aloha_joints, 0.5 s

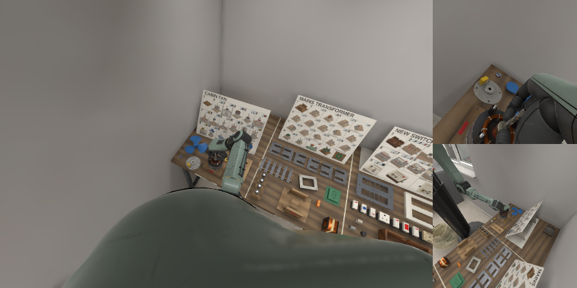R joints 33 20 65 37 -83 -80, 567 -162 85, -7 7 -100, 71 70 0, 6, tips 22 37 129, 24 71 131, 8 52 80, -13 50 72. Torso joints 834. Base. Head -17 57. Camera 96 -21 1001, 52 -16 -84, -30 -95 0
[0.574, 0.347, 1.135, 0.654, -1.444, -1.393, 0.05, 0.022, 0.037, 0.129, 0.024, 0.071, 0.131, 0.008, 0.052, 0.080, -0.013, 0.050, 0.072, 0.834, 0.000, 0.000, 0.000, -0.302, 1.001]

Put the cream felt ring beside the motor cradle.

[0.575, 0.329, 1.307, 0.648, -1.567, -1.299, 0.02, 0.022, 0.039, 0.127, 0.025, 0.069, 0.129, 0.008, 0.053, 0.080, -0.013, 0.050, 0.071, 0.834, 0.000, 0.000, 0.000, -0.303, 1.000]
